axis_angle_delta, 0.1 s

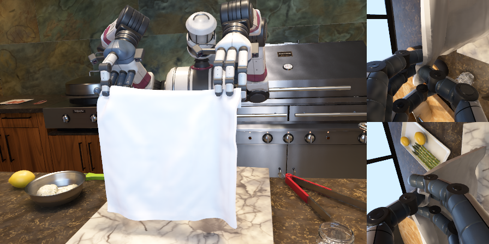R 788 -145 346, 71 -7 -70, -70 7 -71, 0, tips 0 -11 143, 23 -14 140, 0 6 148, -23 -11 141. L 816 131 344, 71 -7 -71, -70 7 -71, 0, tips 0 -2 142, 23 -11 143, 0 -19 150, -23 13 139. Camera 1416 134 436, -96 -17 -24, -16 99 -5

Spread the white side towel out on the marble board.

right position: -2.0 0.1 -1.9; rotation: 0.09 1.00 0.00 1.1; thumb: 0.0 2.2 -1.2; index: 0.0 0.1 -0.1; middle: 0.0 -2.2 -1.1; ring: 0.0 -0.3 -0.2
left position: -1.9 0.2 -1.8; rotation: 0.23 0.97 0.00 1.6; thumb: 0.0 -2.0 -1.5; index: 0.0 0.3 -0.2; middle: 0.0 3.1 -1.3; ring: 0.0 0.0 0.0
